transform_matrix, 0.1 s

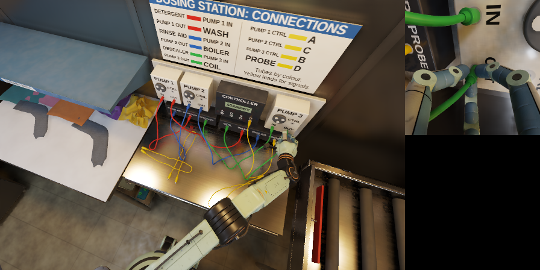R 767 -333 1082, 96 7 -28, 27 -52 81, 10, tips 0 -13 145, 11 5 145, -12 4 145. Base. Camera 199 -141 1909, 44 20 -88, 38 -93 -2
matrix: 0.089 0.275 0.957 0.767 0.850 -0.522 0.071 -0.333 0.519 0.808 -0.280 1.082; gripper: 0.010; thumb: 0.000 -0.013 0.145; index: 0.011 0.005 0.145; middle: -0.012 0.004 0.145
base: 0.000 0.000 0.000

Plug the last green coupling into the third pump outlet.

matrix: 0.088 0.277 0.957 0.766 0.851 -0.520 0.072 -0.333 0.518 0.808 -0.282 1.082; gripper: 0.000; thumb: 0.000 -0.010 0.144; index: 0.008 0.004 0.143; middle: -0.006 0.004 0.143
